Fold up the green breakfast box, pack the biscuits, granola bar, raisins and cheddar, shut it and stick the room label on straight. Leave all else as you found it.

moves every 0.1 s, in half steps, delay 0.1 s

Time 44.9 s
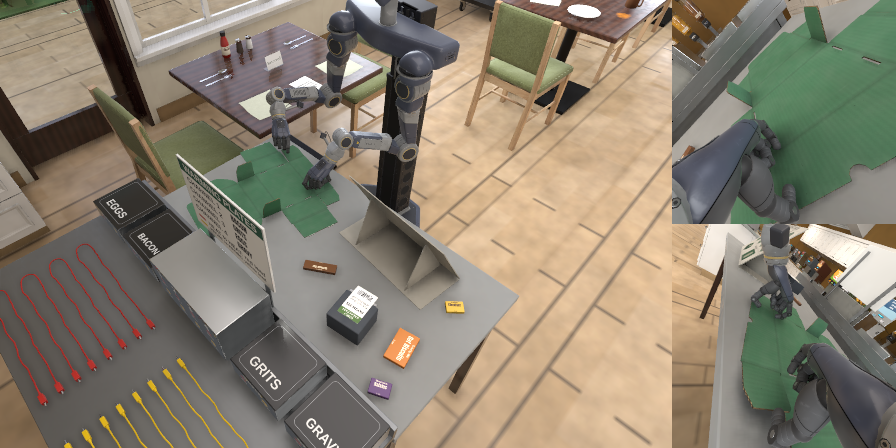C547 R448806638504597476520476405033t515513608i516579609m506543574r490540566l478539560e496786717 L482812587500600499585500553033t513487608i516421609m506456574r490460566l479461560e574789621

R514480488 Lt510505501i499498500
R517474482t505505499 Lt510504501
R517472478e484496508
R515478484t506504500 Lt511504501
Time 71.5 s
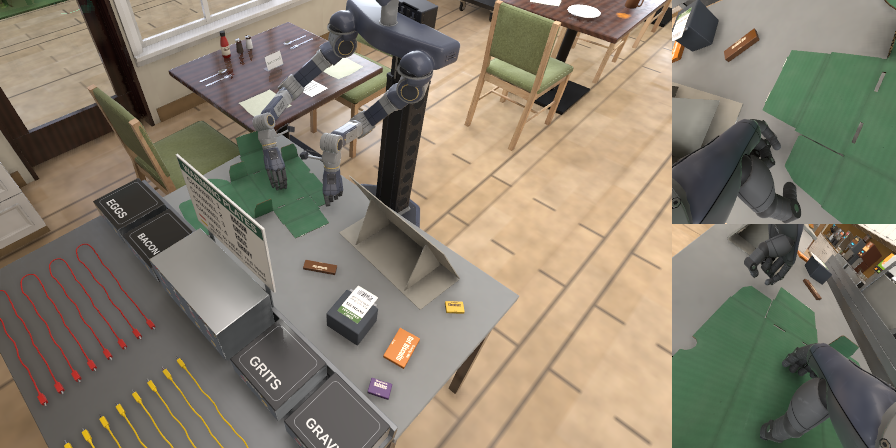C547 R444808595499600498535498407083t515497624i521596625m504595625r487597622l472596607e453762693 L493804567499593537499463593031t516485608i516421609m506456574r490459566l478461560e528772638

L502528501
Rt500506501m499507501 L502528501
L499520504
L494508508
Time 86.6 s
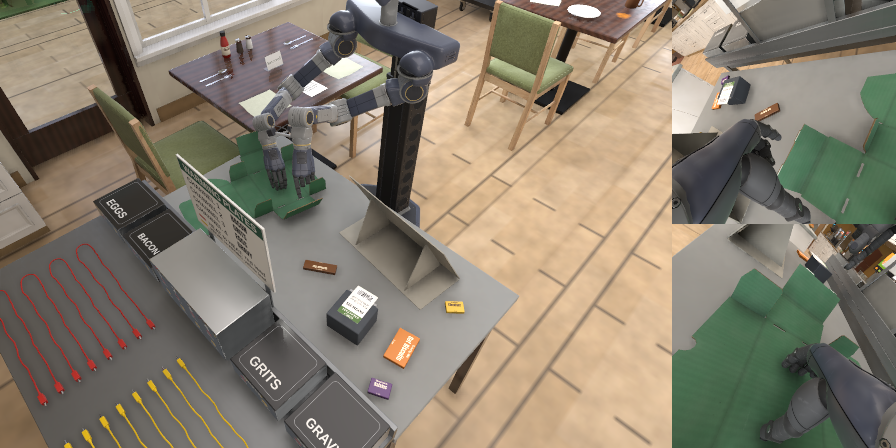C547 R444808595500600498535499406083t515496624i521594626m504594625r487597622l472596607e453762693 L469767547499598520498480598070t516511623i515395624m506456574r490460566l479461559e504746622

hold
R499524507 L502500514497512500500t499489501i500506502
R498522509 L501500531493526499500t499484501i500512502
R496522515 L503500548491538498500t500486500i500512501
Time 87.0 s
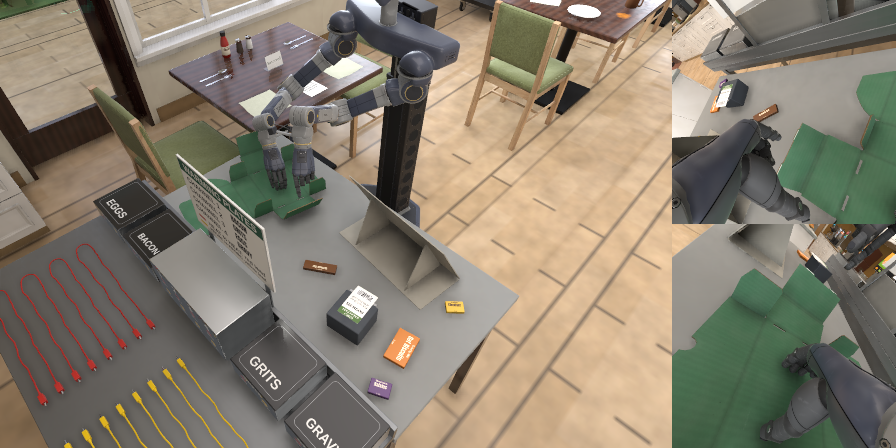C547 R444808595500600499535499407083t515496624i522594626m505594625r487597622l472596607e453762693 L469767549500598519504481598063t515505624i515398625m506456574r490460566l479461559e505747624

R492522519503498500500 L502500558490546497500t500488500i500511500e526530551
R488522528t500502500 L502498565488550498500t500486500i500510500
R482522542501498498500t499502500i499499500 L502500568487552497500t500486500i500512500
R476524553501496498500t499499500m500496500 L503500567487552497500t500488500i500511500
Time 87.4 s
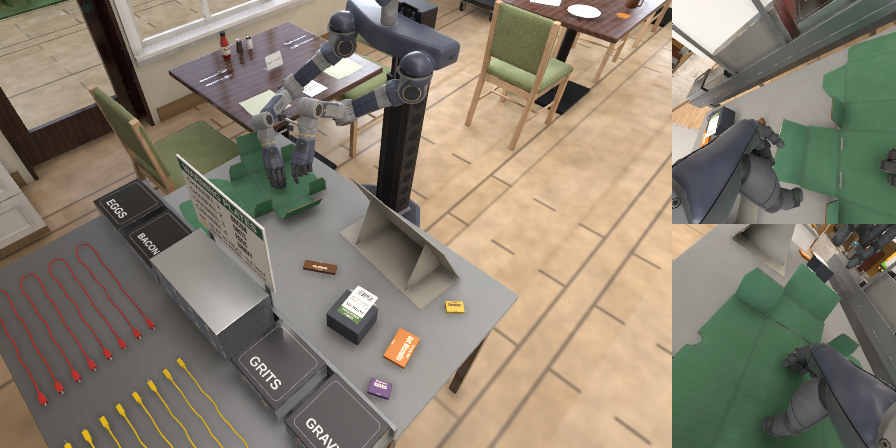C547 R442807598499600500536500407075t517506625i521595626m504598625r487597622l472596607e452762694 L470767561507599509537489592037t515487624i515414626m506456574r490460566l479461559e510754634

R472524557500494500500t499494500 L503500567488550498500t500491500i500511500
R470524563498494499500m500498500 L503502567488550498500t500492500i500512500
R468524566t498488499i500501500e509510543 L503502567487550497500t500501500i500504500
R469526565500496497500t497484499r500498500l500501500 L503502567488550496500t501488497i501515497m500500498r500500498l500500499
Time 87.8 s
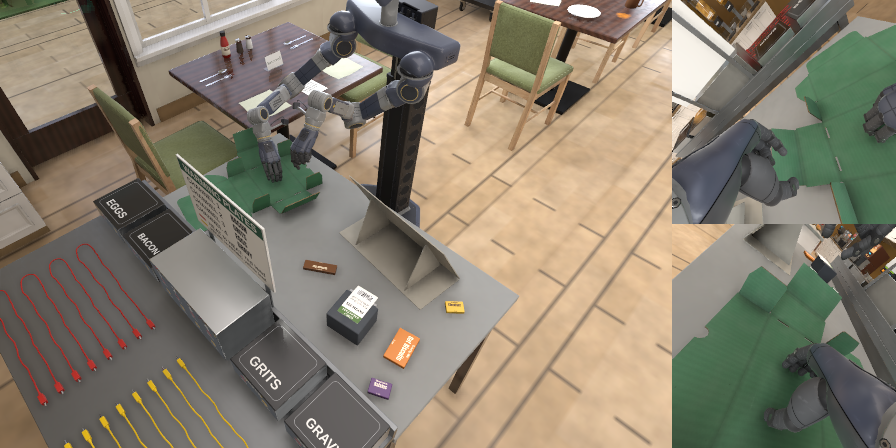C547 R437807608499600500539500408066t517514625i521594626m504595625r487597622l472596607e453764700 L471768575509599495570497572018t515476624i515428626m506456574r490460566l479461559e520763641

R473526560498494499500t497479498i500502500r500499500 L505502565488552498500t500499500i500503500m500500501r500500499l500501500
R475524554498494499500t496476498 L505506558489552501500t501488497i502514496m500500499r500500499l500500499e544532512
R478524547t496473497m500501500r500501500 L505512552489550504500t499502501i499498501m500500501r500500501l500500501e548532507
R483524538500498497500t496474496 L505516545489548507500t500495499i500506499m500500499r500499500l500499500e554538497
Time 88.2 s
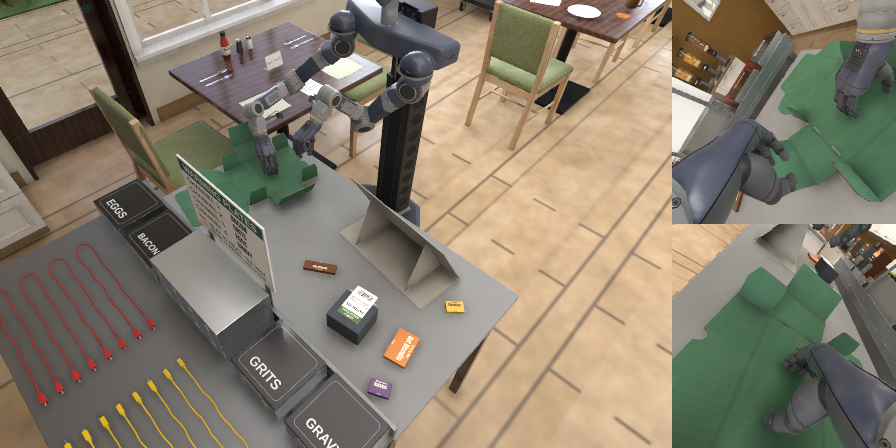C547 R432807618499600500542500409072t516508625i521596626m504594625r487596622l472597606e453764707 L472768588505598483592502540005t516468623i516439623m506456573r490460565l479461559e530770645

R490524528t497478495m499502501 L504518539487550510500t500505502i499494502m500500501r500500501l500500501e558542485
R495522519503498500500t499493498m499496502 L507520536487550510500t500504501e560540479
R498522512t501500500i501495501m499491503 L509520533488550511500
Rt501504501m500489502 L508520532488550511500
